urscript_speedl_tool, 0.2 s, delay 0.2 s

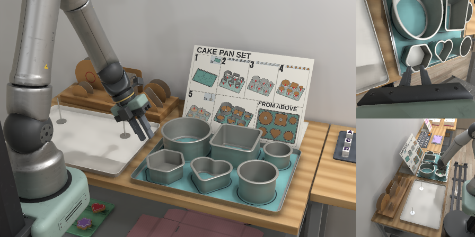R -123 767 1265, 42 89 -18, 81 -46 -36, 22. Base. Camera 1736, -2 49 87, 100 3 0

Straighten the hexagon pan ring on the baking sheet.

speedl(in_tool([0.023, -0.013, 0.050, 0.35, -0.12, 0.43]), a=5)
rq_move(204)
set_base([0.000, 0.000, 0.00])
